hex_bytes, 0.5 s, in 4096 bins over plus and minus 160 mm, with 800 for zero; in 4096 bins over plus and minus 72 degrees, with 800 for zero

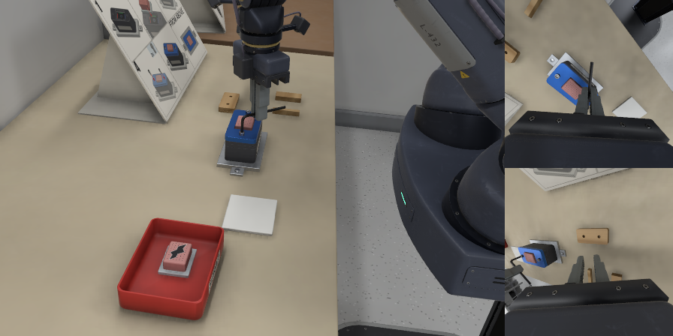R 12 444 1076, -5 91 -42, 10 42 90, 18. L 37 423 838, 5 100 1, 53 -2 -85, 4. Base. Camera 521, 3 54 84, 100 -6 0

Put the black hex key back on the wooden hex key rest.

800800800800800800D648097FE7D9800800800FFF800800800
